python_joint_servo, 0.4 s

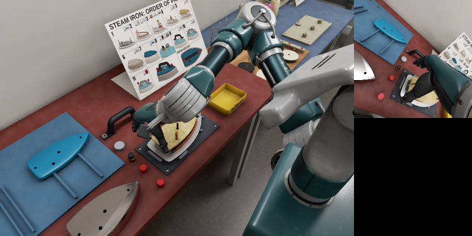R joints 117 37 -97 131 -104 90 -79, 432 -36 138, 0 0 -100, 99 -13 0, 96, tips 15 -12 123, 21 105 125, 4 107 126, -12 107 122, -28 102 104. Torso joints 556. Base. Camera 113 308 707, 38 -57 -72, -83 -56 0
arm.servo_j([2.040, 0.647, -1.691, 2.292, -1.821, 1.577, -1.374])
arm.gripper.move(0.096)
arm.move_thumb(0.015, -0.012, 0.123)
arm.move_index(0.021, 0.105, 0.125)
arm.move_middle(0.004, 0.107, 0.126)
arm.move_ring(-0.012, 0.107, 0.122)
arm.move_little(-0.028, 0.102, 0.104)
torso.move(0.556)
base.move(0.000, 0.000, 0.000)

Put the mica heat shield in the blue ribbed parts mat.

arm.servo_j([2.062, 0.913, -1.722, 2.369, -1.841, 1.535, -1.557])
arm.move_index(0.021, 0.106, 0.124)
arm.move_little(-0.028, 0.105, 0.102)
